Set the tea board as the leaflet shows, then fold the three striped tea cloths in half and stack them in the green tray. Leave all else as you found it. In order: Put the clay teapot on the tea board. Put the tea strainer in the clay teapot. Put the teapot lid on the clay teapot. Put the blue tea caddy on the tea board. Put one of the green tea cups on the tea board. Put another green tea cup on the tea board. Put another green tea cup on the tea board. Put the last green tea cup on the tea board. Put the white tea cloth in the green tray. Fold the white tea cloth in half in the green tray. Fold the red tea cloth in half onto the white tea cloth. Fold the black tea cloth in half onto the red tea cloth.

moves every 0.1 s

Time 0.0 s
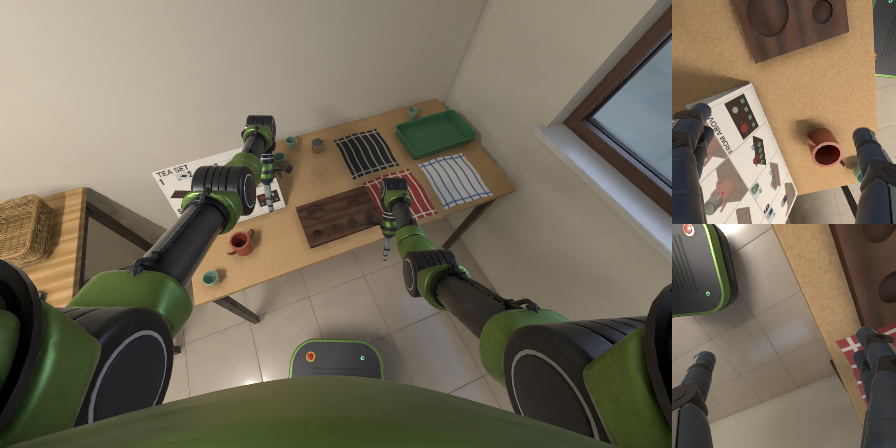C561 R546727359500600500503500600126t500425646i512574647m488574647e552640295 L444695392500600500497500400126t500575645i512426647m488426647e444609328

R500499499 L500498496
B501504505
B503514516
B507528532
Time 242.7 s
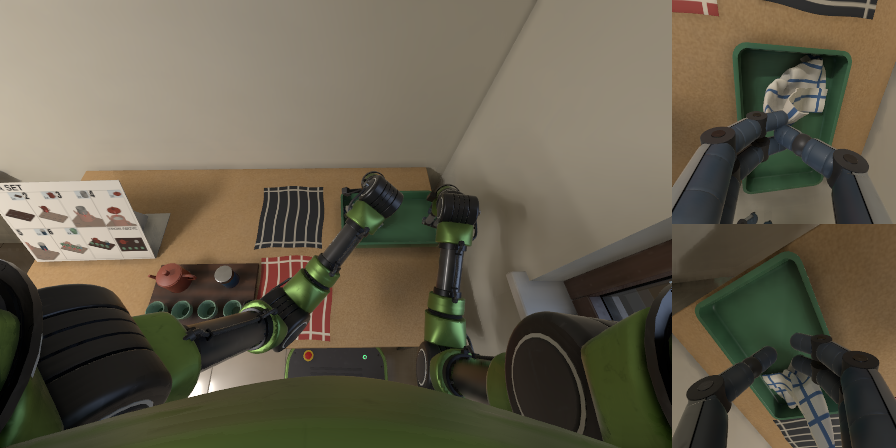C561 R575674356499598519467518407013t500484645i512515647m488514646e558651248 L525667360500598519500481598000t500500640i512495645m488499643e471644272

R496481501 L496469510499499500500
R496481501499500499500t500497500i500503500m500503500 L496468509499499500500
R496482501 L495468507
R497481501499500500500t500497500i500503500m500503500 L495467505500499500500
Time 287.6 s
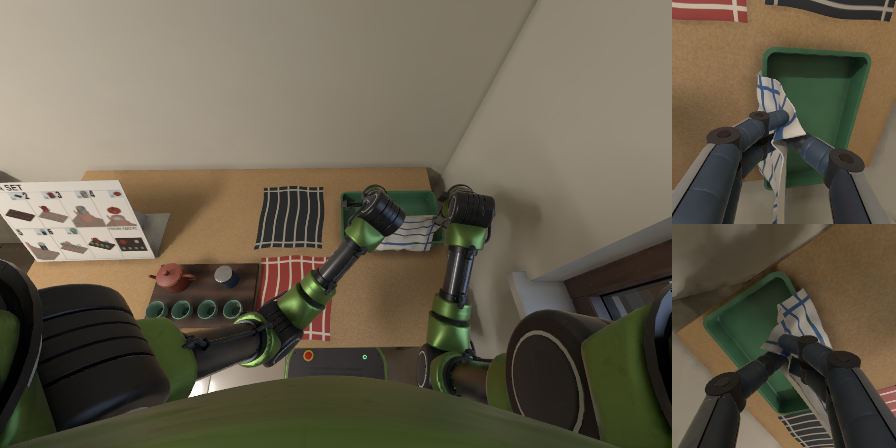C561 R579668350499598518461516409000t500497646i512503647m488504647e558652246 L525668349499598518502482598000t500503645i512496647m488496647e468647264

R500525531499500500500 L498525532499500500500
R500524533499500500500 L498525533499500500500
R499522533 L498523534499500499500
R499521534499500499500 L499522535499500499500
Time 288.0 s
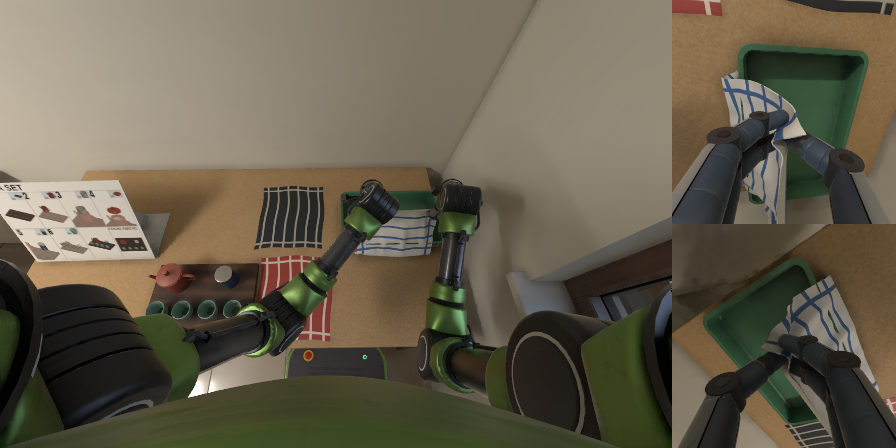C561 R579676361499599516461514409000t500497646i512503647m488504647e559651254 L525676359500599516502484599000t500503645i512496647m488496647e469645269

R499521534499500499500 L498522535499500499500
R500521535 L498521536499500500500
R499520535499500500500 L498521536499500500500
R499518535499500500500 L498519537499500500500
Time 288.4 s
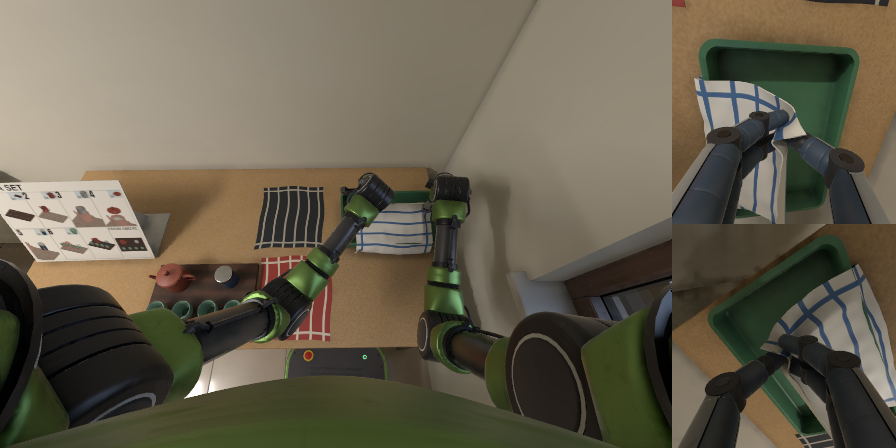C561 R579683372500599514461513409000t500497646i512503647m488504647e560649263 L525683371500599514502486599000t500503645i512496647m488496647e472642276

R499516536 L498517537
R499515537 L498515538
R499513536 L498513537
R500512534 L498512536
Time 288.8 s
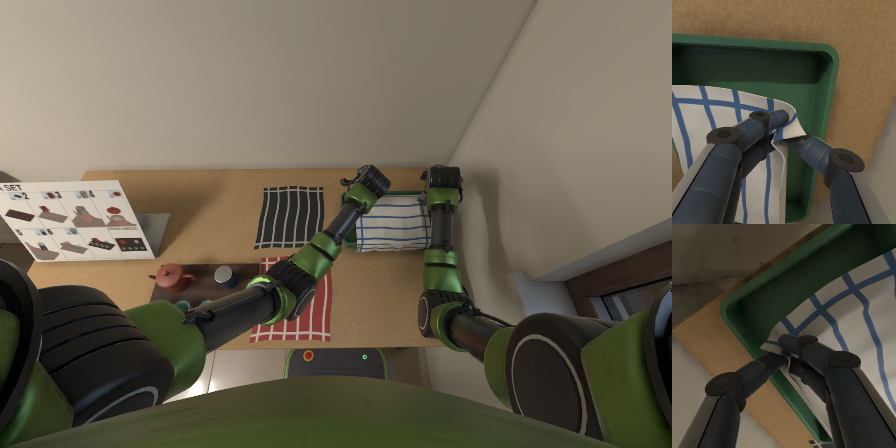C561 R579689384500599513461512409000t500497646i512503647m488504647e561646273 L525688382500599513502487599000t500503645i512496647m488496647e475637285

R500510531 L498510532
R500508527 L498509529
R499506523 L498507524
R499505518 L498505520
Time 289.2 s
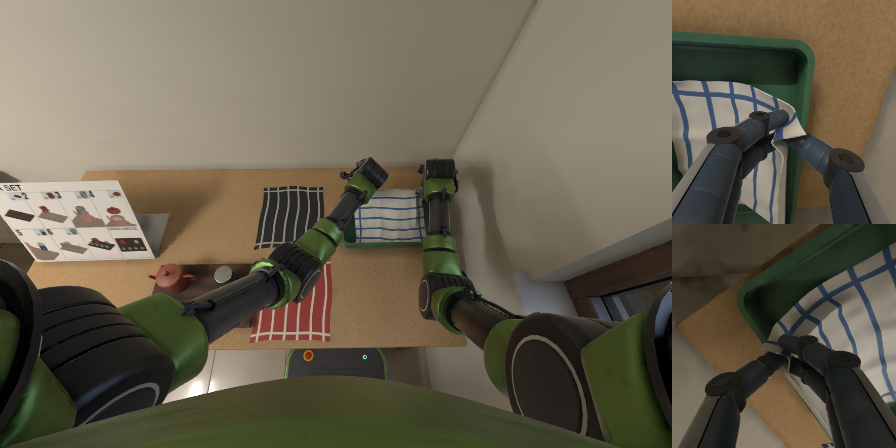C561 R579692393500599513461512409000t500497646i512503647m488504647e562643282 L525692391500599514502486599000t500503645i512496647m488496647e478632292

R499503514 L498503514
R499503509 L498502510
L498500506
R499500501 L498500503
